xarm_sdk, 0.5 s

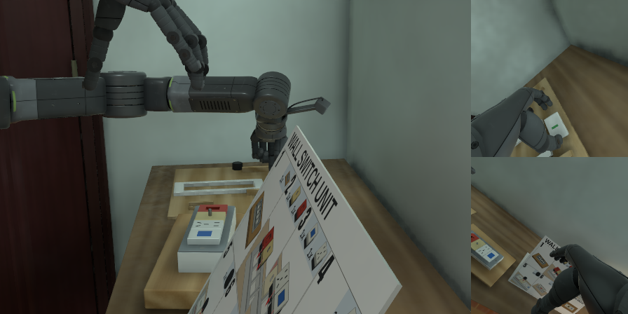R 435 -163 333, 0 0 -100, 100 0 0, 96, tips 15 -12 123, 21 106 124, 4 106 125, -13 107 122, -28 104 102. L 649 446 30, 0 0 -100, -5 -100 0, 60, tips 15 -10 124, 23 -85 125, 6 -84 125, -10 -40 66, -21 -39 59. Base. Camera 507 -849 422, 4 97 -26, 100 -5 -3
right.set_servo_cartesian([435.5, -162.8, 332.6, -179.8, 0.1, 90.0])
right.set_gripper_position(850)
right.move_thumb(15.0, -12.0, 123.1)
right.move_index(21.1, 105.7, 124.2)
right.move_middle(4.0, 106.2, 125.3)
right.move_ring(-12.5, 106.7, 121.6)
right.move_little(-28.2, 104.4, 102.2)
left.set_servo_cartesian([649.3, 445.6, 29.7, 179.8, 0.2, -3.0])
left.set_gripper_position(530)
left.move_thumb(15.0, -9.6, 124.0)
left.move_index(23.3, -84.7, 125.3)
left.move_middle(5.9, -84.2, 124.9)
left.move_ring(-10.3, -40.0, 65.9)
left.move_little(-21.0, -39.0, 59.3)
base.move(0.0, 0.0, 0.0)

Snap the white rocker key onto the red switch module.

right.set_servo_cartesian([434.8, -163.1, 332.9, -179.9, 0.1, 90.0])
left.set_servo_cartesian([648.5, 437.5, 32.5, 179.9, 0.0, -3.0])
left.set_gripper_position(534)
left.move_thumb(15.0, -8.9, 124.0)
left.move_index(23.3, -84.9, 125.3)
left.move_middle(6.7, -84.8, 125.8)
left.move_ring(-10.4, -40.0, 66.1)
left.move_little(-21.0, -39.7, 58.6)
